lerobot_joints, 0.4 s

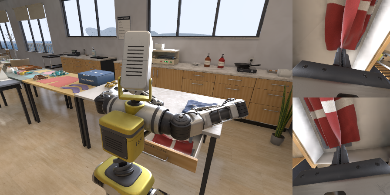R joints 102 44 -126 105 -79 66 -37, 391 -210 795, -16 2 -99, 99 1 -16, 2. L joints 97 17 -119 97 -75 64 -18, 381 45 790, -17 -2 -99, -99 -1 17, 2. Torso joints 350. Base. Camera -488 -366 1448, 80 47 -37, 51 -86 1
{"right_j1.pos": 101.8, "right_j2.pos": 43.8, "right_j3.pos": -125.7, "right_j4.pos": 104.8, "right_j5.pos": -79.0, "right_j6.pos": 66.0, "right_j7.pos": -36.8, "right_grip.pos": 2, "left_j1.pos": 97.0, "left_j2.pos": 17.1, "left_j3.pos": -119.3, "left_j4.pos": 96.7, "left_j5.pos": -75.3, "left_j6.pos": 63.8, "left_j7.pos": -17.6, "left_grip.pos": 2, "t1.pos": 349.7, "forward.pos": 0.0, "left.pos": 0.0, "turn_left.pos": 0.0}

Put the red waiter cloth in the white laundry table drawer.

{"right_j1.pos": 97.1, "right_j2.pos": 40.1, "right_j3.pos": -124.8, "right_j4.pos": 96.1, "right_j5.pos": -76.7, "right_j6.pos": 65.8, "right_j7.pos": -41.7, "right_grip.pos": 4, "left_j1.pos": 93.1, "left_j2.pos": 15.3, "left_j3.pos": -119.2, "left_j4.pos": 89.0, "left_j5.pos": -74.0, "left_j6.pos": 64.7, "left_j7.pos": -23.2, "left_grip.pos": 1, "t1.pos": 349.7, "forward.pos": 0.0, "left.pos": 0.0, "turn_left.pos": 0.0}
